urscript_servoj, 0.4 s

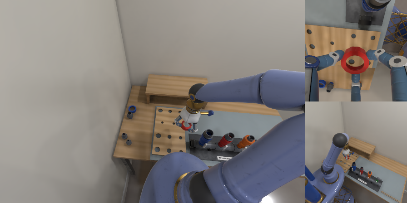R joints 65 25 78 137 -38 44 -115, 361 16 221, 1 -1 -100, -91 42 -1, 46, tips 0 -34 146, 27 14 145, -25 13 145. Torso joints 585. Base. Camera 15 158 842, 61 6 -79, 10 -100 0
servoj([1.1345, 0.4421, 1.3532, 2.3847, -0.6622, 0.7642, -2.0016])
rq_move(173)
set_thumb([0.000, -0.034, 0.146])
set_index([0.027, 0.014, 0.145])
set_middle([-0.025, 0.013, 0.145])
set_torso([0.585])
set_base([0.000, 0.000, 0.0000])

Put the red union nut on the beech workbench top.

servoj([0.5454, 0.5305, 1.0438, 2.3040, -0.7567, 0.6925, -1.5160])
rq_move(200)
set_thumb([0.000, -0.005, 0.134])
set_index([-0.001, -0.009, 0.125])
set_middle([-0.003, -0.003, 0.132])
set_base([0.000, 0.000, 0.0001])
